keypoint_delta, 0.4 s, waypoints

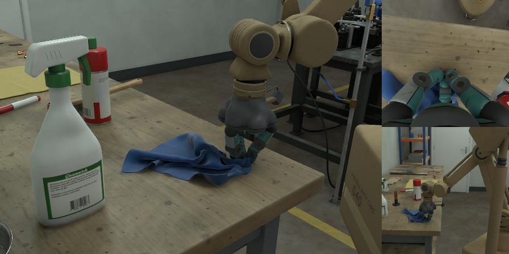R 111 352 704, -1 100 -1, 28 0 -96, 6, tips 0 -16 120, 10 6 120, -11 6 119. Camera 1273, 1 39 92, 100 -2 0

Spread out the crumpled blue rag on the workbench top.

R500502500502500495499501506t500500500i503502501m509494493
